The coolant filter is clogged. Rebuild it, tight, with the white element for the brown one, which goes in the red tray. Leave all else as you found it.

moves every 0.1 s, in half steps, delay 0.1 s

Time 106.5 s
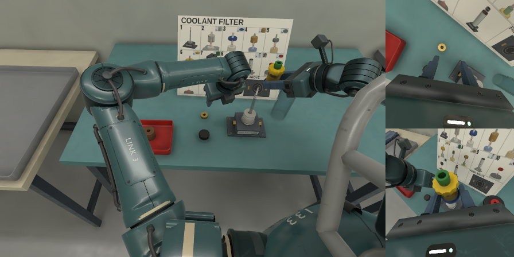C553 R552601369443556560573500569043e653592310 L517631377488593533593499537051e460565319

R469500503 L470544516476440484500
R479498501 L476550515478440483500
R488498500 L481550514481444481500
R496500500 L484544512485452483500
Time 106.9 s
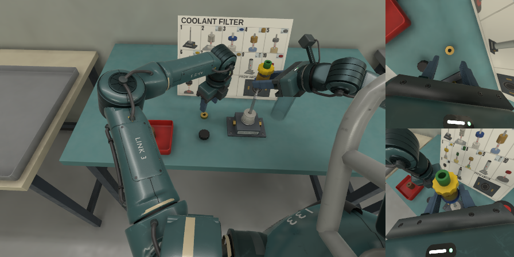C553 R546601370443556560573500569043e647591313 L511641380490599510567499574051e464571322

R497500499 L487536510489460486500
L493526507493470488500
L494516506495480492500
L495510503497488495500
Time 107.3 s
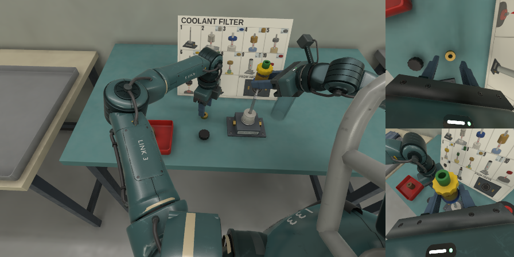C553 R546601370443556560573500569043e646591314 L509648382498600501544500590051e464578324

hold
L500502500502498499500
hold
L500500500500500500500
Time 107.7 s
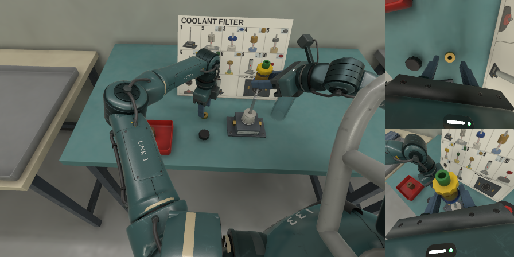C553 R546601370443556560573500569043e646591314 L508649382500600500540500592051e464579324

hold
hold
R500500500 L500508500
R500504500 L500516500
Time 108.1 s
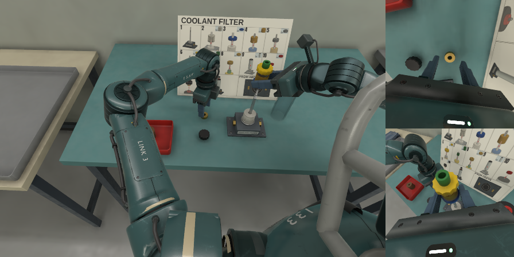C553 R546601370443556560573500569043e646591314 L508649382500600500540500592051e464579324

R500510500 L500526500
R500514500 L500532500
R500518500 L500530500
R502522499 L500524500500500500468
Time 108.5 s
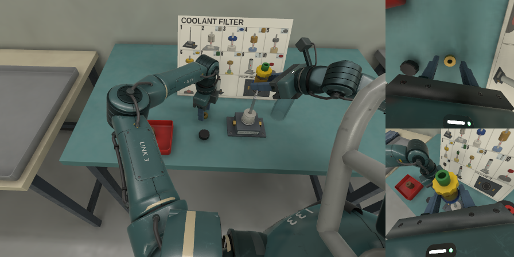C553 R546604370443556560573500569043e646593314 L508655382500600500540500592051e464582324

R502526499 L500514500
R500530500e505508497
R500530500e501510497
R500530500e501516497
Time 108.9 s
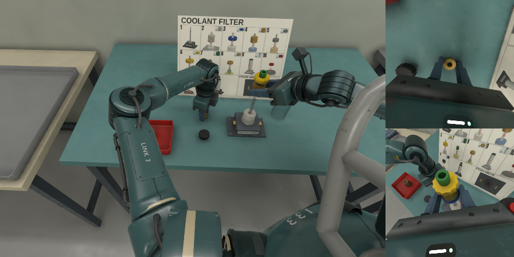C553 R546610370443556560573500569043e647595313 L508658382500600500540500592029e464584325

R499530498
R500532500
R500530500
R502532499 L500500500
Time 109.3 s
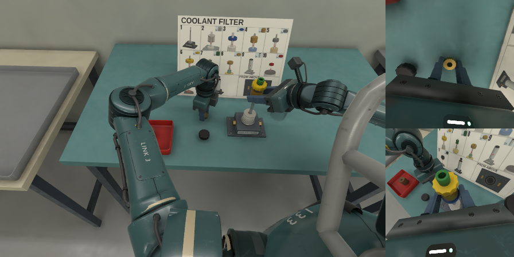C553 R546617370443556560573500569043e647599312 L508658382500600500540500592029e465583325

R501532497
R499532498
R500530500
R500530500
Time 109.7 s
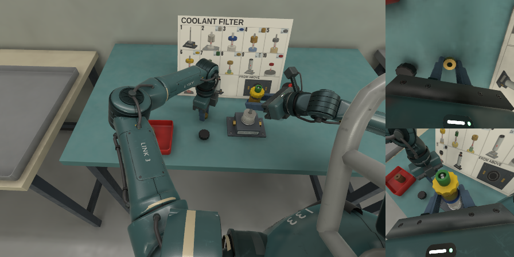C553 R546624370443556560573500569043e648603311 L508658382500600500540500592029e465583325

R500532500
R499530498
R499526498e501508497
R500522500
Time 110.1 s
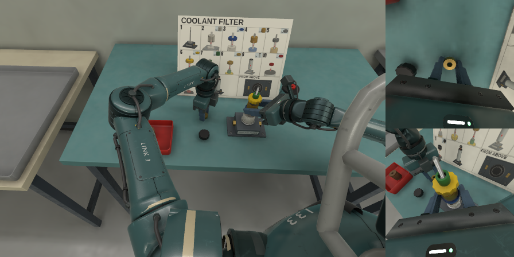C553 R546630370443556560573500569043e647608310 L508658382500600500540500592029e465583325

R500516500
R500512500
R500506500
hold
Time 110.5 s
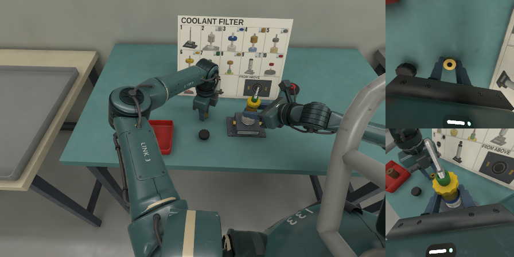C553 R545634370443556560573500569043e648609310 L508658382500600500540500592029e465583325

hold
R500504500500500500523 L502494499
L502482499
L508462497
R502498496 L516442495
